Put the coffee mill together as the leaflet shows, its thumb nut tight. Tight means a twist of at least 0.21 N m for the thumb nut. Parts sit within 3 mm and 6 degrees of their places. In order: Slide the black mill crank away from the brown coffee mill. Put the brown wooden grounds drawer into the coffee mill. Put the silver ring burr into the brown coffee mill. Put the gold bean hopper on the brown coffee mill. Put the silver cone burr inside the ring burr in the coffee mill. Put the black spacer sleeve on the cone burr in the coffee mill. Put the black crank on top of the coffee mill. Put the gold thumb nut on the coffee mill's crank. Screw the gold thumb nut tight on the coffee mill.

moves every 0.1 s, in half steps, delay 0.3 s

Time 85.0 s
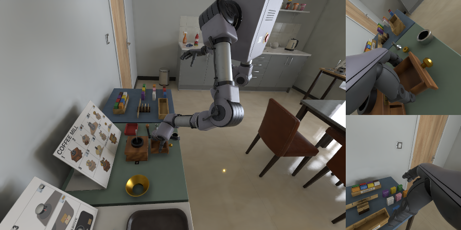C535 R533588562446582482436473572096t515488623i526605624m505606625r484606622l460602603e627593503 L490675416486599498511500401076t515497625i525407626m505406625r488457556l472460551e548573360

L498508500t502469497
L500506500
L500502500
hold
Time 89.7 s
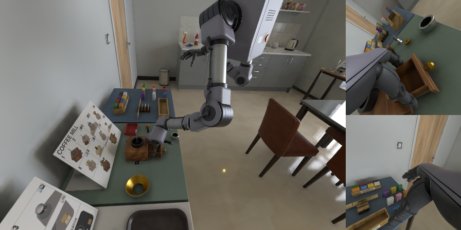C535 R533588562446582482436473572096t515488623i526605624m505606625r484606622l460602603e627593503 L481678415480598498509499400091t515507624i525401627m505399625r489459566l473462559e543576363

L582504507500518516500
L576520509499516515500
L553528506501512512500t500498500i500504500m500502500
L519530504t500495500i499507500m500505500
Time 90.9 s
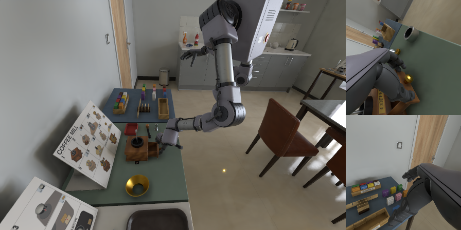C535 R534588562446582482436473572096t515488623i526605624m505606625r484606622l460602603e627593503 L491680416466594502495500400060t516491625i524416625m505416625r489460566l473462559e553575363

L461496499t502471494i499515499m500515497
L475498500t499508500i500496500m500497501r500500501l500500502
L485498497t499522503i501488501m500488503
Lt499524503m500486503
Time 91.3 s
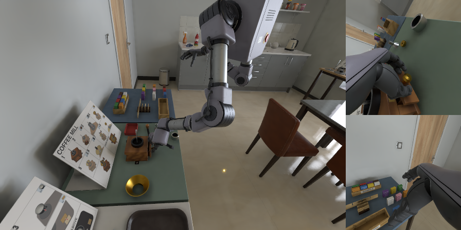C535 R533588562446582482436473572096t515488623i526605624m505606625r484606622l460602603e627593503 L480679415466594502495500400031t516472623i523427625m505426624r489460564l473462557e544576363

Lt500510500m500488501
Lt499503500i500499500m500492501
L494500501m500495500
L497498503t498501500
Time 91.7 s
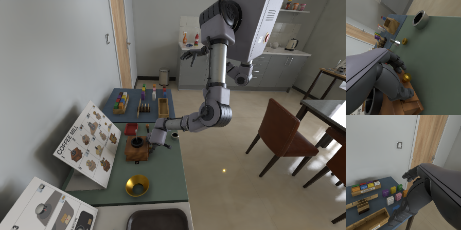C535 R534588562446582482436473572096t515488623i526605624m505606625r484606622l460602603e627593503 L478679415466594502495500400056t516488625i524418625m505418626r489460566l473462560e541576362

L504492507500500500500m500499500
L515486513500498498500t497504500i500497500m500497500
L537480528500498492500t497508500i501494500
L560476547501496485500t500507500i501493500m500497500
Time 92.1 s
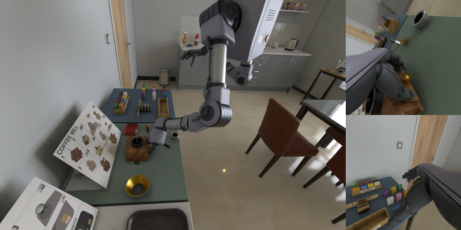C535 R534588562446582482436473572096t515488623i526605624m505606625r484606622l460602603e627593503 L478679415466594502495500400060t517490625i524418625m505413626r489460566l473462560e541576362

L578472570499492480500t501504500
L587472582499490478500
L587472589500490475500
L582474588500492475500
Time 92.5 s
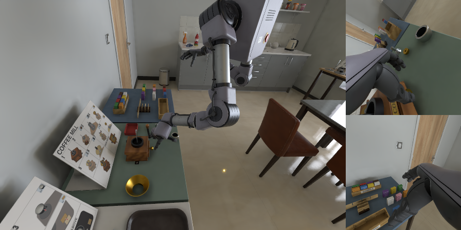C535 R533588562446582482436473572096t515488623i526605624m505606625r484606622l460602603e627593503 L488674423474596501497500400071t514497625i524411626m505410626r489460566l473462560e549576364

L572480578501492477500
L562486563502494481500
L543494541501496487500
L524498523500498492500
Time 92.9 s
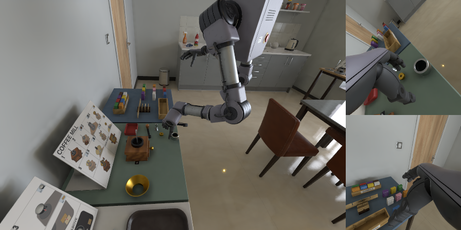C535 R534588562446582482436473572096t515488623i526605624m505606625r484606622l460602603e627593503 L507668442491600499505500400073t515497625i524410625m505409626r489460566l473462560e567581378

L509500510m500501500
hold
L500500500
hold
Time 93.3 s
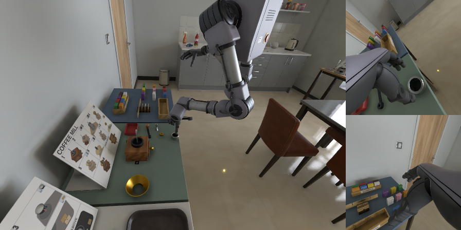C535 R534588562446582482436473572096t515488623i526605624m505606625r484606622l460602603e627593503 L515667450500600500507500400073t515497625i524410625m505409626r489460566l473462560e575582389

L502502500
L501520498
L501542496t500499500i500501500m500502500
L501560496t500496500i500505500m500505500
L501568496t500492500i499508500m500508500
L501550498t500490500i499510500m500510500
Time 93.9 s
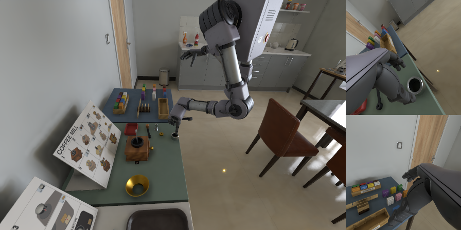C535 R534588562446582482436473572096t515488623i526605624m505606625r484606622l460602603e627593503 L515669450500600500507500400072t515497625i524410625m505410626r489460566l473462560e575582389

L500528498t500489500i499510500m500505500
Lt500491500i500505500m500505500
Lt500497500i500499500m500500499
L500500500t501495499i500504499m500505499l500500499
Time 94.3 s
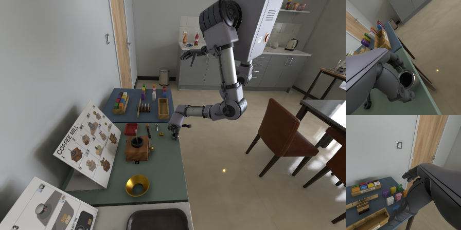C535 R533588562446582482436473572096t515488623i526605624m505606625r484606622l460602603e627593503 L516681450500600500507500400058t515490625i524418626m505418626r489460566l473462560e570585391

Lt502479496i499513498m500512497r500499498l500500497
Lt503465490i498521496m500519495r500500497
Lt503462488i498521496m500519494r500500497
Lt503463489m500519494r500500497l500500498
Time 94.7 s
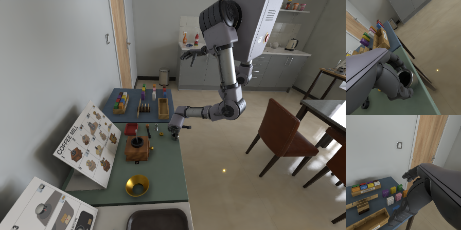C535 R533588562446582482436473572096t515488623i526605624m505606625r484606622l460602603e627593503 L516683449500600500507500400049t515485624i523421625m505421625r489460566l473462559e569586392

Lt503468491i499518496m500517495r500500497l500500498
L500498500t503475494i499515497m500514496r500500497l500500498
L496490499500498500500t502482497i499511499m500511498r500499497l500500498
L490478494500496500500t502486498i499508499m500508498r500499497l500499498
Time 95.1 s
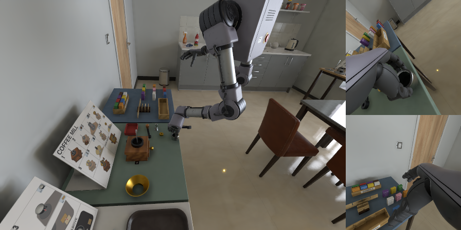C535 R534588562446582482436473572096t515488623i526605624m505606625r484606622l460602603e627593503 L516683449500600500507500400046t514483624i523423625m505422625r489460562l473462556e569586392

L474460486500492502500t501489499i499507499m500506499l500499498
L457442475501486504500t501491499i500506499m500505499r500499498l500499498
L440432463499480504500t501490499l500499498
L428426455499474504500t501484498i499508499m500507499r500499499
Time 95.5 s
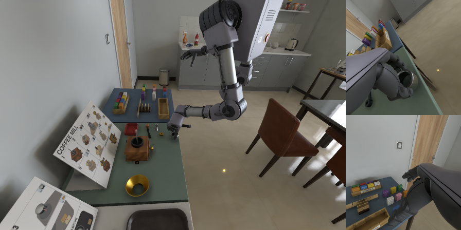C535 R534588563446582482436473572096t515488623i526605624m505606625r484606622l460602603e627593503 L514680449500600500510500400047t515485624i523423625m505422625r488459558l473462553e570585391

L419422451499472504500t501479497i499510499m500509498l500499499
L416420450499470504500t502478496m500510497
L418418447497470507500t502480496
L420420449497470507500t502482497m500509498
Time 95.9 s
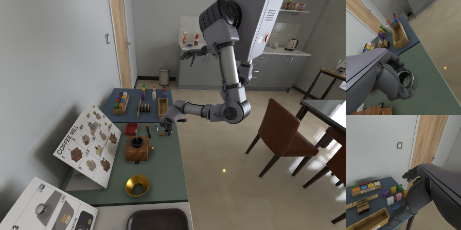C535 R534588562446582482436473572096t515488623i526605624m505606625r484606622l460602603e627593503 L500664440497600499526500403048t515485625i523423625m505423626r488458556l472460551e567581378

L418420449497470505500t501484497i499509498
L414420450497470505500m500508498
L417424452497472505500t501485498
L424434456495472505500t501482497
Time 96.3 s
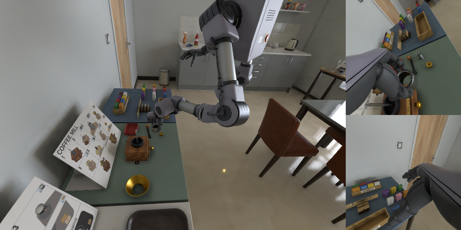C535 R534588562446582482436473572096t515488623i526605624m505606625r484606622l460602603e627593503 L482647428494600497547500412047t515485625i523423626m505423626r488458556l472460551e554572360

L432456463496472507500t501480497i499509499m500509498
L444488472497474507500i499510499
L464526480497478505500
L480556486497482503500t502481497
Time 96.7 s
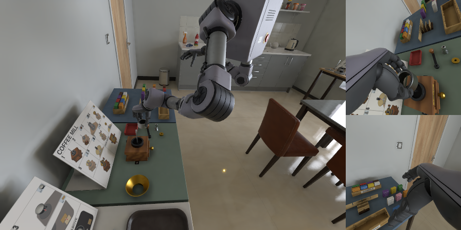C535 R533588562445582482436473572096t515488623i526605624m505606625r484606622l460602603e627593503 L465631418492599493565499424047t515485624i523424625m505423626r488458556l472460551e530553343

L495572495498490500500t502482497i499509498
L496576499t502483498m500508498
L498570499t501484498i499508499
L500556500
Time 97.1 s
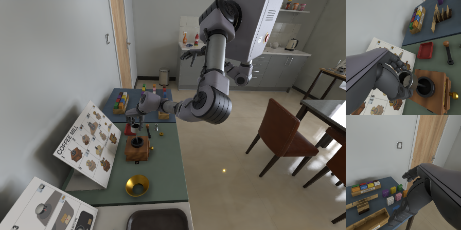C535 R534588562446582482436473572096t515488623i526605624m505606625r484606622l460602603e627593503 L458638414491599490575500434047t515485624i523424626m505423626r488458556l472460551e530558346

L500540500t501482497
L500526500
L500512500t501484498
hold
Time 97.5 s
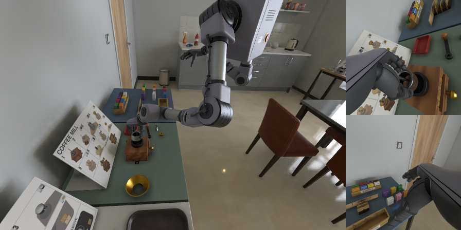C535 R534588562446582482436473572096t515488623i526605624m505606625r484606622l460602603e627593503 L458653414491599490576500435047t515485625i523424626m505423626r488458556l472460551e539571357

L500498500
Lt501485498
hold
hold
L500500500498498500500
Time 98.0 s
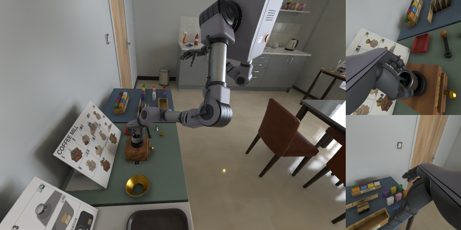C535 R534588562446582482436473572096t515488623i526605624m505606625r484606622l460602603e627593503 L458655414491599490576500435047t515485625i523424626m505423626r488458556l472460551e540574360

L500504500
L500508502498500500500
L500508502
L502510501
L502508501500500498500
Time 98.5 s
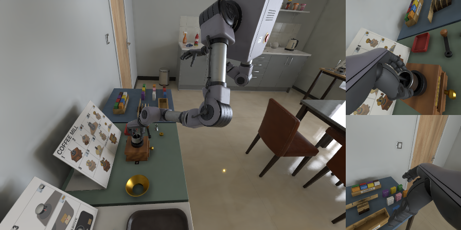C535 R534588562446582482436473572096t515488623i526605624m505606625r484606622l460602603e627593503 L458656414491599489576499435047t515485625i523424626m505423626r488458556l472460551e541575361

L502506501503500497500
L498510499510500491500
L494514493515500486500
L492512494514500489500
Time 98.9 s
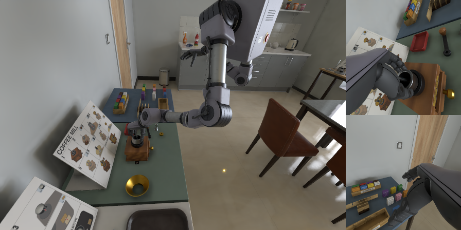C535 R534588562446582482436473572096t515488623i526605624m505606625r484606622l460602603e627593503 L458658415491599488576499435047t515485625i523424626m505423626r488458556l472460551e541576363

L495510497507500494500
hold
L500502500
hold
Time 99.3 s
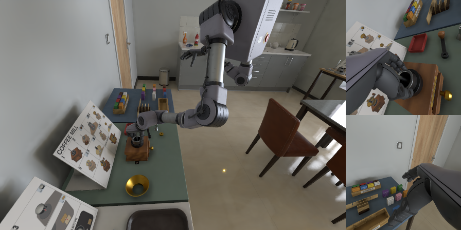C535 R533588562446582482436473572096t515488623i526605624m505606625r484606622l460602603e627593503 L458661414499600497576499435047t515485625i523424626m505423626r488458556l472460551e537575361

hold
L500502500t500491499i500504499m500504499
L500504500t500499500i500501500m500501500
L500504500500500498500t500501500i500499500m500499500
L500500500
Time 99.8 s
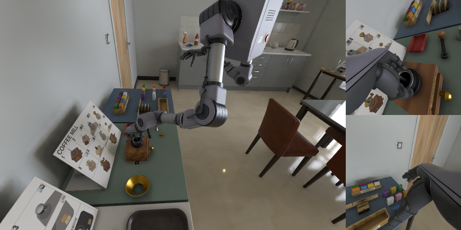C535 R533588562446582482436473572096t515488623i526605624m505606625r484606622l460602603e627593503 L458661414499600498576499435047t515485625i523424626m505423626r488458556l472460551e537575361

L500490500t500499500i500498500m500498500
L498474499497500495500t501500500i500498500m500498500
L495458489491500490500t500504500i500495500m500495500
L492452475486500485500t500497500i500502500m500502500r500502510l501503509
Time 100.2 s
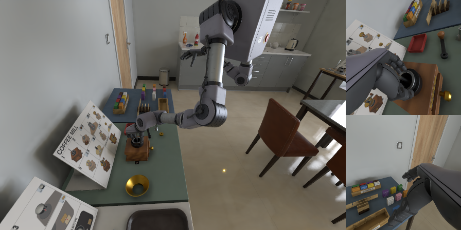C535 R534588562446582482436473572096t515488623i526605624m505606625r484606622l460602603e627593503 L458661414500600498576499435051t515488625i523423625m505422626r488458556l472460551e536575361

L489466451482500477500t500493500i499507500m500507500
L481488428477500473500t500489500i499511500m500512500
L478516405477500471500t500489500i500505500m500505500
L478540388477500471500t500496500i500504500m500505500
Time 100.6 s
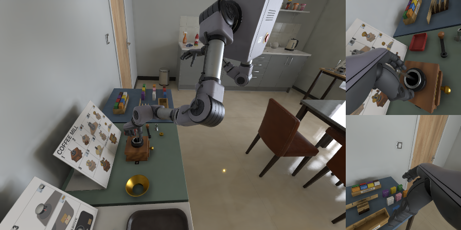C535 R534588562446582482436473572096t515488623i526605624m505606625r484606622l460602603e627593503 L457653410509599491575487435052t515488625i523421625m505421626r489459561l473462556e531569355

L478554382475500473500t500496500
L479558386475500473500t500494498i500505499m500505498r500500499l500499499
L488554404478500476500t500499500i500501500m500501500r500501500
L496550423481500480500t500499500
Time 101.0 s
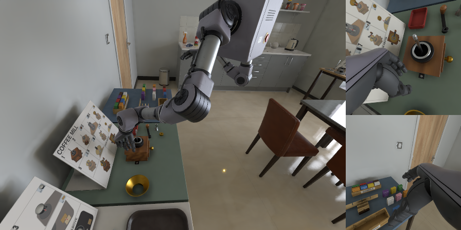C535 R533588562446582482436473572096t515488623i526605624m505606625r484606622l460602603e627593503 L453658387530592474570460440033t515477625i523430625m505430626r489460566l473463560e517560351

L505540452487500487500r500500501l500500501
L507526478492502494500
L504514491495502497500
L501504498
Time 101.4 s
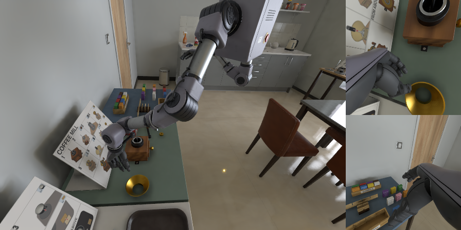C535 R533588562446582482436473572096t515488623i526605624m505606625r484606622l460602603e627593503 L452669368545581462561441448028t515475624i522432625m505432626r489460566l473462559e511568361

hold
hold
L506510499
L514522497t500498500i500502500m500502500
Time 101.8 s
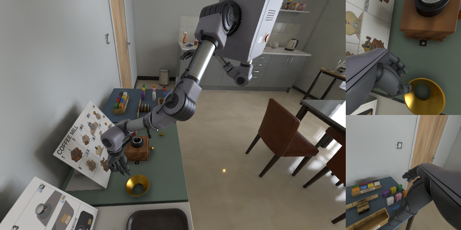C535 R533588562446582482436473572096t515488623i526605624m505606625r484606622l460602603e627593503 L453671366547579460559438448028t515474624i522432625m505431626r489460567l473462560e509571365

L520536489t500495500i499505500m500506500
L523542484t500495500i499505500
L518532488t500495500i499506500m500506500
L510518491t500496500i499506500m500506500
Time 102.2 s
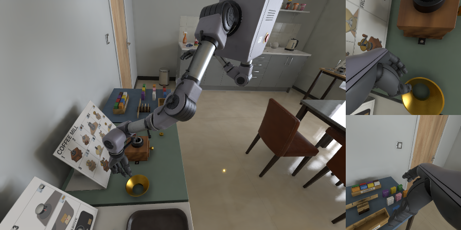C535 R534588562446582482436473572096t515488623i526605624m505606625r484606622l460602603e627593503 L455674365547579460559438449026t515473624i522433625m505432626r489460567l473462560e510572366

Lt500496500i499506500m500506500
L500502500t500495500i499506500m500506500
Lt500495500i499506500m500506500
Lt500495500i499506500m500506500
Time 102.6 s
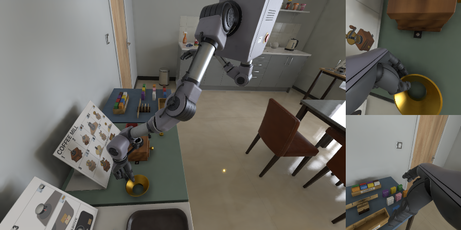C535 R534588562446582482436473572096t515488623i526605624m505606625r484606622l460602603e627593503 L458680362547579460559438449013t515467625i522440626m505440626r489460567l473462560e511575370

Lt500495500
Lt500499499i500502499m500502499
Lt501485494i499509496m500508495r500500498l500500498
Lt504471485i499516492m500514491r500500497
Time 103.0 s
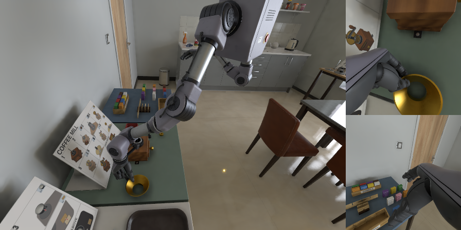C535 R534588562446582482436473572096t515488623i526605624m505606625r484606622l460602603e627593503 L458680362547579460560438449001t515463625i521447626m505447626r489460567l473462560e511576370

L500498500t506462478i498520489m500518488r500500497l500500497
L499490502t506463479i498520490r500500497
L497478507500498500500t505465480m500517489r500500497l500500498
L494460518500496498500r500500497l500500498
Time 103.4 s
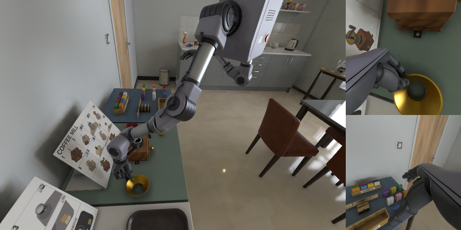C535 R534588562446582482436473572096t515488623i526605624m505606625r484606622l460602603e627593503 L458680362547579460560438449000t515460624i521448625m505449625r489460564l473462558e511576370

L493444532501496498500r500500497l500500498
L489428550501494498500
L486418563501492496500t506465480r500499497l500499498
L480410574503490493500
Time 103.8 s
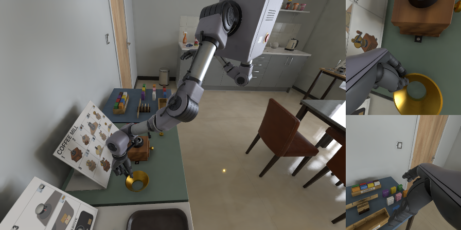C535 R534588562446582482436473572096t515488623i526605624m505606625r484606622l460602603e627593503 L458674365548579461560438450000t515459623i521448625m505449624r489460561l473462556e512573366

L481410578503490493500
L481410578503490493500i498521489r500499498l500499498
L479410579503488493500
L477414577503488493500
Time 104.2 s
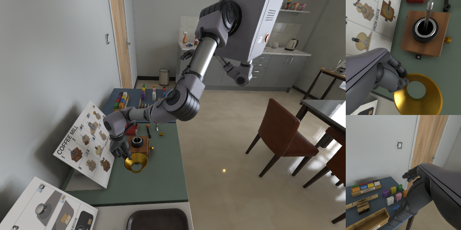C535 R533588562446582482436473572096t515488623i526605624m505606625r484606622l460602603e627593503 L454656380552578465562437452000t515459623i521448625m505449624r488459557l473461553e510565358

L478418581503490493500
L478436583503490493500
L481456587503490493500
L486478579503492495500
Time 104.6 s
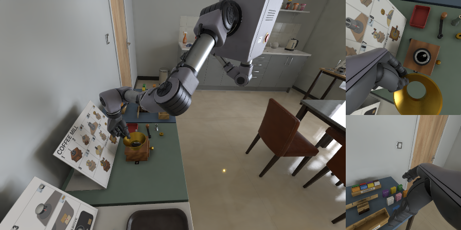C535 R533588562446582482436473572096t515488623i526605624m505606625r484606622l460602603e627593503 L450637397557577470563436456000t515459623i521448625m505449624r488458556l472460552e503559356

L489494566501494496500
L492502543
L495504524
L498504509500500500500
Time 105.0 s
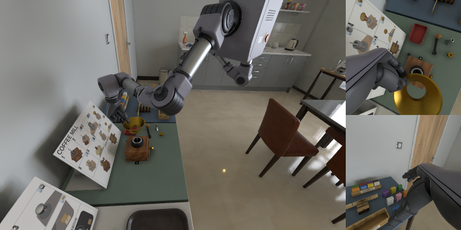C535 R533588562446582482436473572096t515488623i526605624m505606625r484606622l460602603e627593503 L447629415561575475564435459000t515459623i521448625m505449624r488458556l472460552e499567368

hold
hold
hold
L502514500499500504500
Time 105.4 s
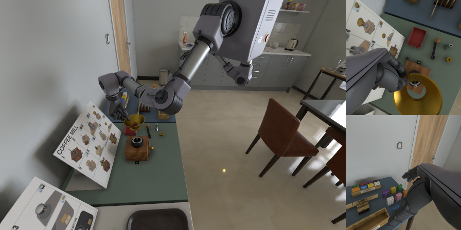C535 R534588562446582482436473572096t515488623i526605624m505606625r484606622l460602603e627593503 L446630419562574476563434460000t515459623i521448625m505449624r488458556l472460552e499573376

L504534501498500509500
L508560500498500511500
L506576501498500509500
L504580501499500506500
L502572501
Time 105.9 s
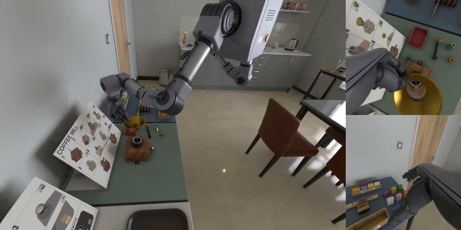C535 R533588562446582482436473572096t515488623i526605624m505606625r484606622l460602603e627593503 L446633419560576476565436460000t515459623i521448625m505449624r488458556l472460552e501575377

L501554498
L500536500
L498520500
L500512498m500516490r500499500l500499499
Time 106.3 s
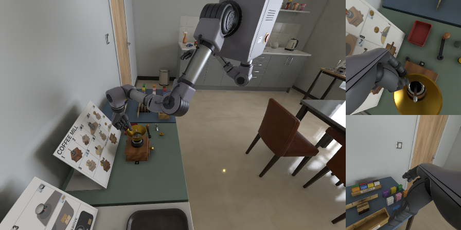C535 R534588562446582482436473572096t515488623i526605624m505606625r484606622l460602603e627593503 L447650420557579475568439460000t515459623i521448625m505449624r488458556l472460552e507582385

hold
L500500500
hold
hold
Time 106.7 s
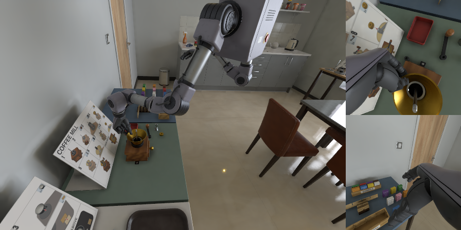C535 R534588562446582482436473572096t515488623i526605624m505606625r484606622l460602603e627593503 L447655419556579475568439460000t515459623i521448625m505449624r488458556l472460551e508583388

L500502500t503481492i499511495m500508496
Lt499500500i500501500m500501500
Lt500501500i500499500m500499500
Li500499500
Lt500500499m500499499
L498500500i500499500m500499500
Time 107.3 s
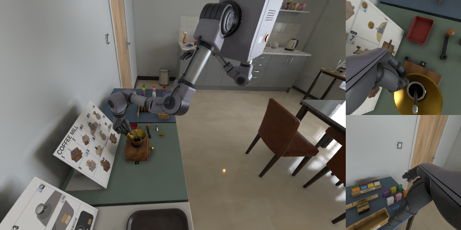C535 R533588562446582482436473572096t515488623i526605624m505606625r484606622l460602603e627593503 L447656419556579475569439460000t515461624i521448625m505449625r488457556l472460551e508583388

L493492504500502500500t500504500i501495500m500494500
L487482507500504502500t500509500i501490499m500490500r500502505l500501504
L482470519504508507500t500509501i501490500m500490501r500503506
L486464530507516513500t500501501i500497500m500498501r500502507l500501504
